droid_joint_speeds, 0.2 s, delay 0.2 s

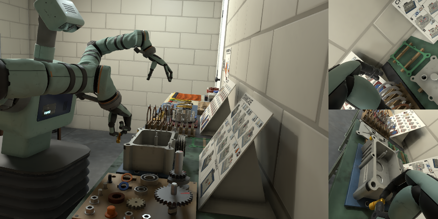R joints 92 74 -69 133 106 -60 33, 393 -86 993, 0 -1 -100, 40 92 -1, 1, tips 15 28 90, 16 46 92, 5 37 55. L joints 88 136 -57 128 130 -79 53, 352 423 1132, 0 0 -100, -99 -16 0, 81, tips 13 10 103, 18 -89 104, 3 -90 105. Torso joints 201. Camera 741 -872 1241, -26 95 -18, 96 28 6

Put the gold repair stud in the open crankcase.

[0.01, -0.72, 0.10, -0.58, 0.66, -0.33, -1.10, 1.00, 0.000, 0.000, 0.000, 0.000, 0.000, 0.000, 0.000, 0.000, 0.000, 0.01, 0.01, 0.00, 0.00, 0.00, 0.00, -0.01, 0.00, 0.000, 0.000, 0.000, 0.000, 0.000, 0.000, 0.000, 0.000, 0.000, 0.000]
